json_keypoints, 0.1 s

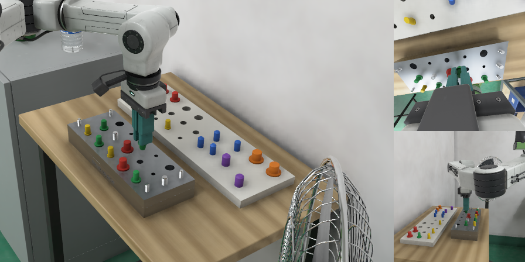R 667 -11 891, 0 0 -100, 0 -100 0, 11. Base. Camera 120 -882 1560, 52 66 -54, 80 -59 5
{"arm": {"points": [666.9, -11.5, 1011.4, 667.1, 4.1, 891.5, 667.1, -26.7, 891.4]}, "base": [0.0, 0.0, 0.000]}

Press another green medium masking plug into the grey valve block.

{"arm": {"points": [653.4, -28.1, 1007.4, 653.3, -18.2, 887.4, 653.2, -38.2, 887.4]}}
